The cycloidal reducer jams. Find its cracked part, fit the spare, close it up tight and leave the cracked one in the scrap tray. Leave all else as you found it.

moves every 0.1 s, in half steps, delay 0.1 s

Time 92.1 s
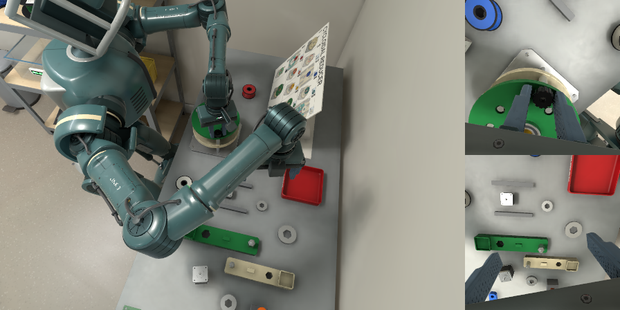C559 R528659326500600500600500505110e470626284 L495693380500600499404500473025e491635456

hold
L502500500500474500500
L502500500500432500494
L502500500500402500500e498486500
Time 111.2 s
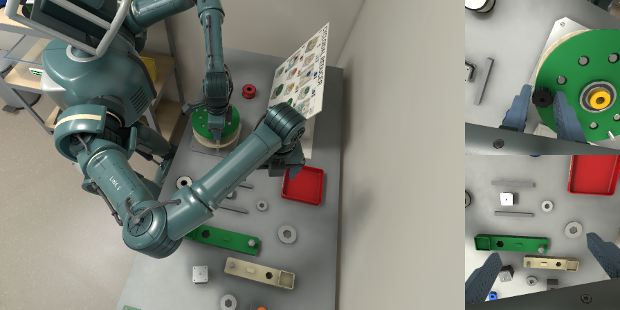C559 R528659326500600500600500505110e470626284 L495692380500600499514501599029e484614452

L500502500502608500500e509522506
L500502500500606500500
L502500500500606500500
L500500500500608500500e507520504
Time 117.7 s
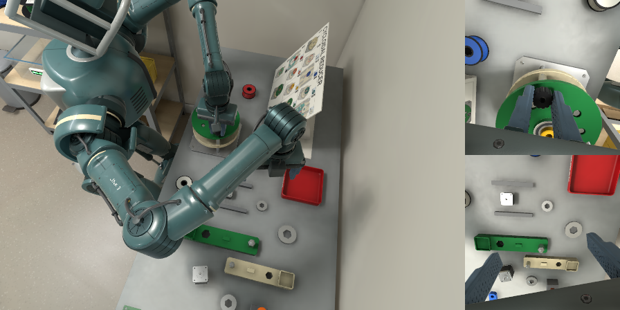C559 R528659326500600500600500505110e470626284 L495690381500600499403500525023e477603448

L509492577500534500500e496494573
L511500586500536500500
L511500586502536500500
L511500586502538500500
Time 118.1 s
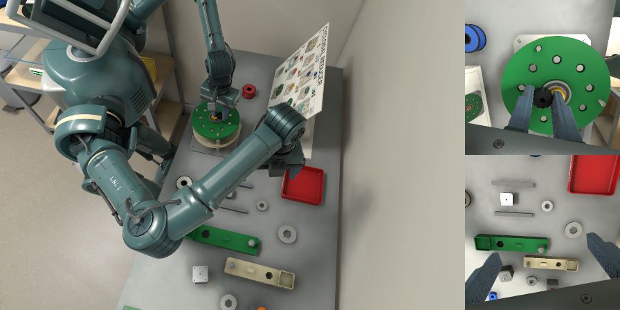C559 R528659326500600500600500505110e470626284 L497687396501600499412501547023e476602463

L511500588500538500500
L511502588500536500500e480512580
L511504586502536500500e477514573
L512506584502536500500e476520571
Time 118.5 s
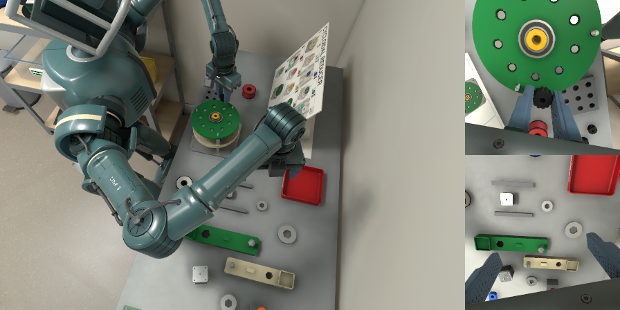C559 R528659326500600500600500505110e470626284 L500687416501600498429502570023e473605482

L512512584502538502500e476526569
L510520584502538502500e475528564
L510526582500536500500e471528562
L510530580500536500500
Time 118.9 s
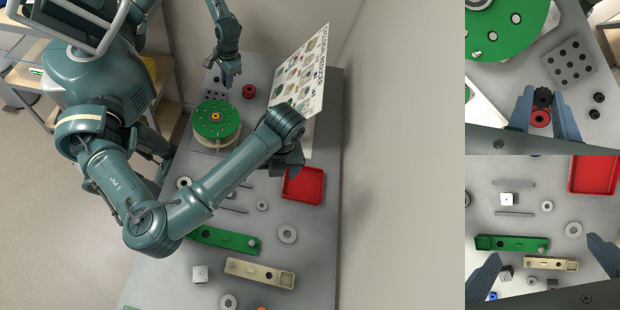C559 R528659326500600500600500505110e470626284 L502689434500600499452501588023e468611498

L510532580500538500500
L510532582500538500500
L510532580502538498500
L508536571502538498500e473548542
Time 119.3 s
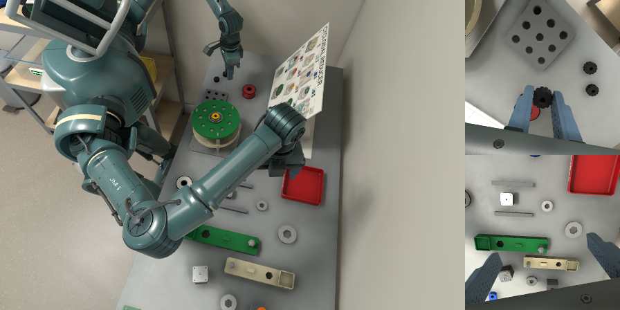C559 R528659326500600500600500505110e470626284 L505696452500600498479502598023e461619510

L506544560500536500500
L506560542500536500500
L504570521500536500500
L503568507500532500500e509544506
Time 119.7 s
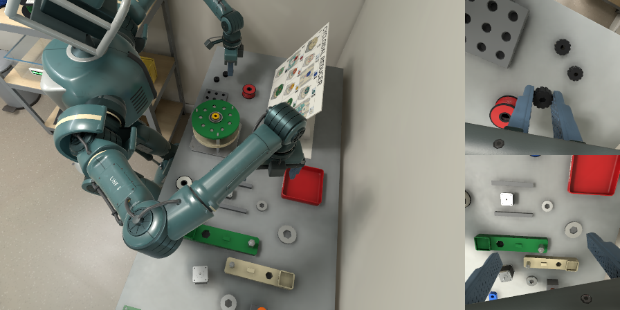C559 R528659326500600500600500505110e470626284 L506707466500600499507501600023e456628518

L502560500500524498500
L500546502500512498500
L500528500500504500500
L500512500
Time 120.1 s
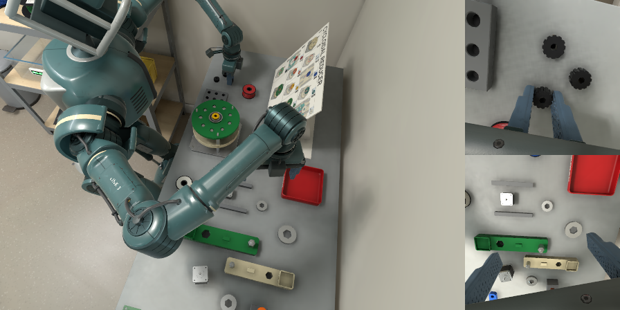C559 R528659326500600500600500505110e470626284 L507720467500600499525501597023e459636518

L500504498
hold
hold
L498502500500500500510
L498500500500500500511
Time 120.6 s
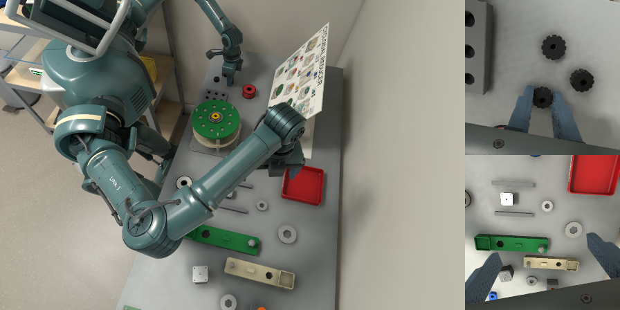C559 R528659326500600500600500505110e470626284 L507721467500600499526500597023e459637518

hold
hold
hold
hold
L500470500
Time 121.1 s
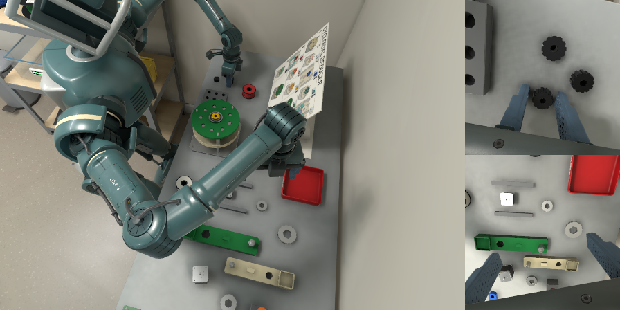C559 R528659326500600500600500505110e470626284 L507721467500600499526500597034e459637518

L500438498500500500516
L499420494
L497416485e490464498
L493426464e505462487
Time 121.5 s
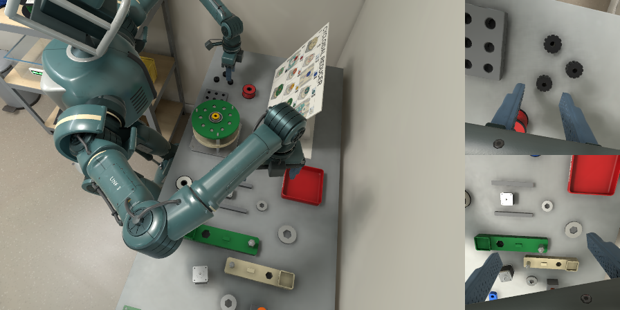C559 R528659326500600500600500505110e470626284 L506707466501600499526500597050e456633519

L490440441e519466477
L486450426e529468469
L484454417e535466460
L484456415e538468453
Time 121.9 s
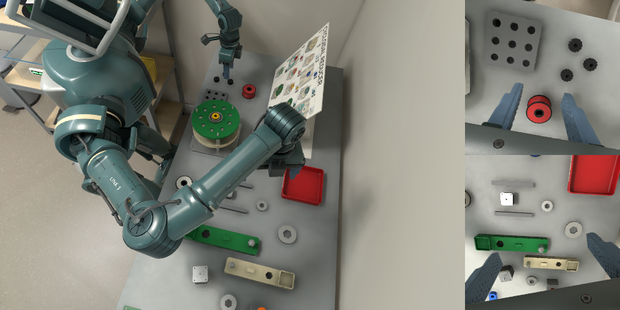C559 R528659326500600500600500505110e470626284 L504694452500600500526500597050e460625514

L483458413e537466448
L483460413e536466444
L483464413e535468440
L483476411e536474432
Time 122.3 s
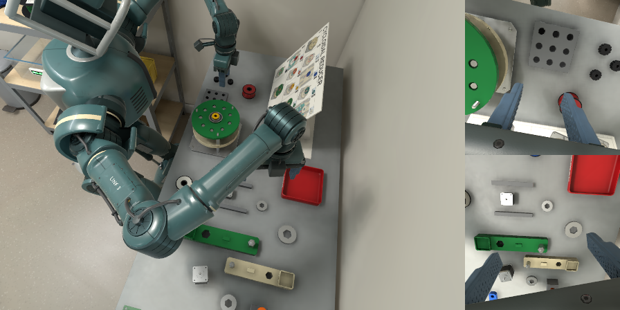C559 R528659326500600500600500505110e470625284 L500685433500600500526500597050e468617502

L484486407e535478427
L483494405
L483498405
L482506409498500498500
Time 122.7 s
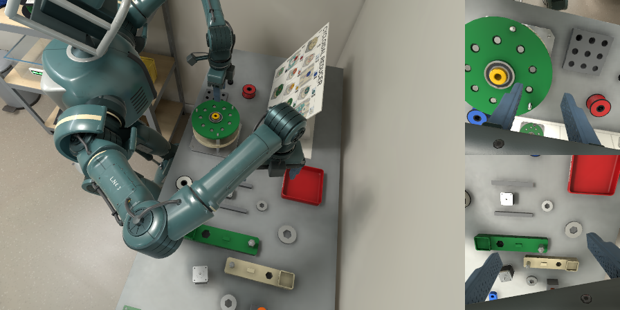C559 R528659326500600500600500505110e470626284 L496682412500600500526500597050e476612486

L484510419
L491506453e511496455
L497502485e501494486
L500500500
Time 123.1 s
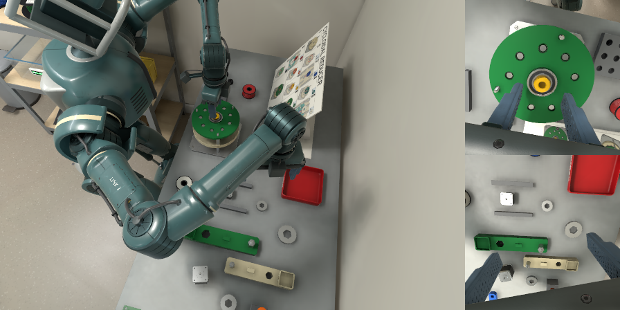C559 R528659326500600500600500505110e470625284 L493683398501600500526500597050e481611471

hold
L500502502500500500484
L500518500
L500536500
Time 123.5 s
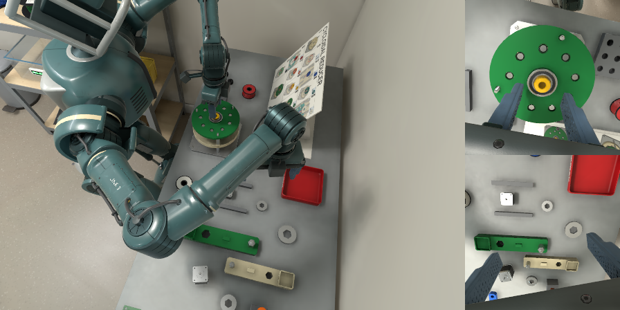C559 R528659326500600500600500505110e470626284 L493684398501600499526501597045e481611471

L500538500
L500528500
L500518500
L500512500
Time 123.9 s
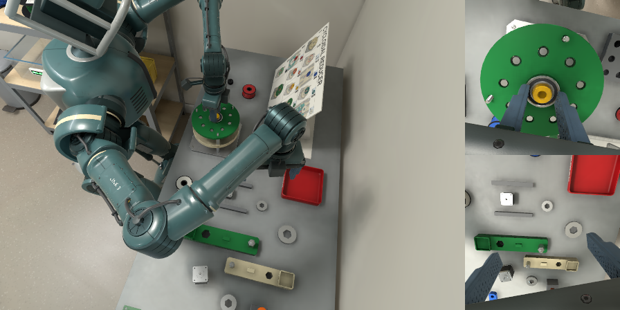C559 R528659326500600500600500505110e470626284 L493691398501600499526501597034e483614470

hold
hold
L500500500500500500480
hold
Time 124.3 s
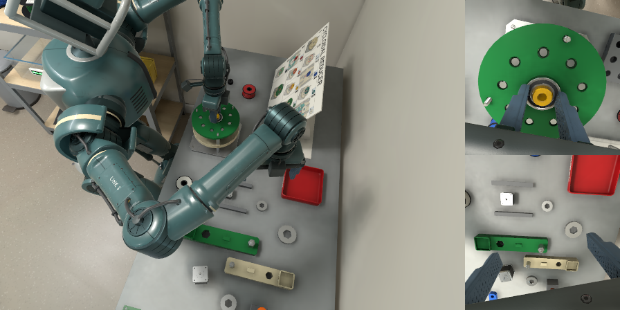C559 R528659326500600500600500505110e470626284 L493692398501600499526501597034e483615470

hold
hold
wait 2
L500494500
L500484500
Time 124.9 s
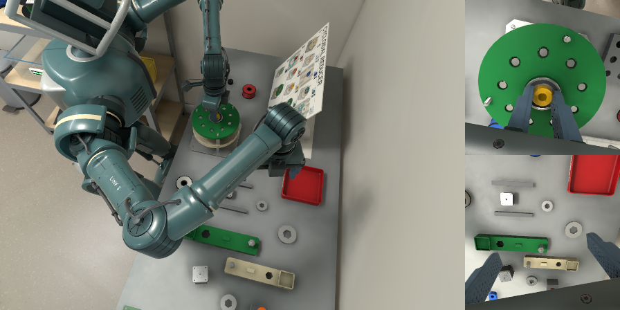C559 R528659326500600500600500505110e470626284 L493692398501600499526501597023e483615470

L500474500
L500468500
L500456500e487478504
L500448500e485474503
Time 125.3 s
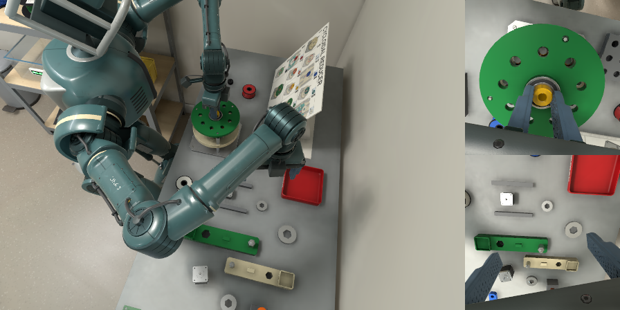C559 R528659326500600500600500505110e470626284 L493688398500600499525501597023e482613471

L500446500e487478505
L499448506e486480509
L503456533e483486535
L509468565e477496563
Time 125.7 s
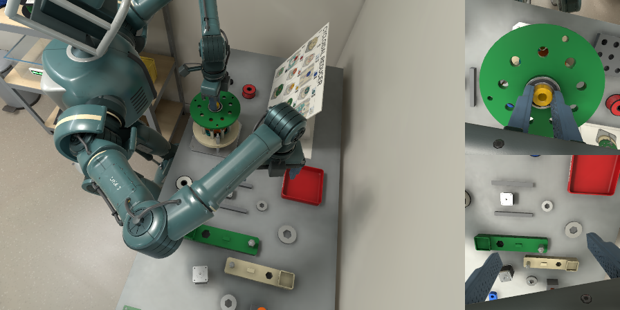C559 R528659326500600500600500505110e470626284 L493676399501600499526501597023e479608472

L510484590e471506582
L510496600e466512587
L512500602e460518586
L512500602e457522583
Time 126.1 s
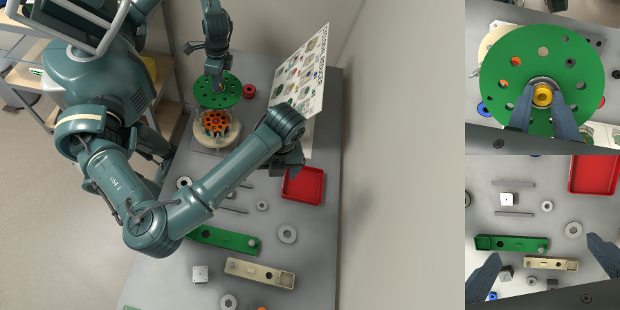C559 R528659326500600500600500505110e470625284 L495672417501600499526501597023e473609489

L512498602500500502500e452524578
L512498604e449526571
L512500604e446528567
L512500602e447528559
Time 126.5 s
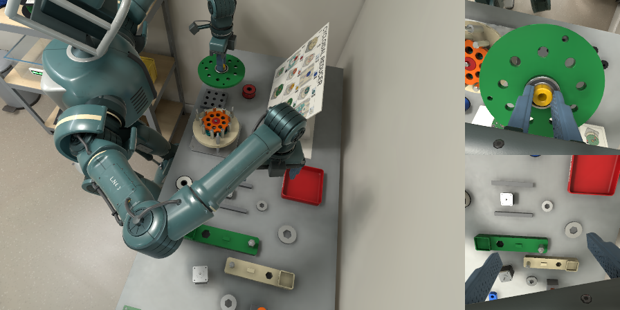C559 R528659326500600500600500505110e470626284 L498672440500600498526501597023e462615507

L512500602e447530552
L512500602e448530545
L514500603e451530539
L512500602e455528532
